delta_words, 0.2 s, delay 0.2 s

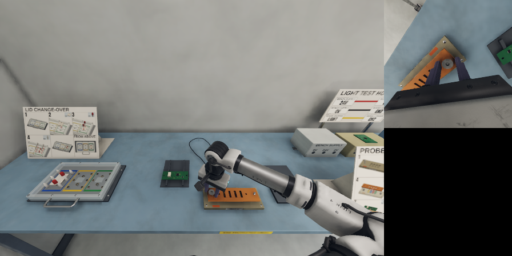R 83 547 319, 0 100 -1, -86 0 51, 35. Base. Camera 608, 0 57 82, 100 0 0

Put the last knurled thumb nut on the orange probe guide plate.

R right 23 up 35 away 4 ccw 8 open 3
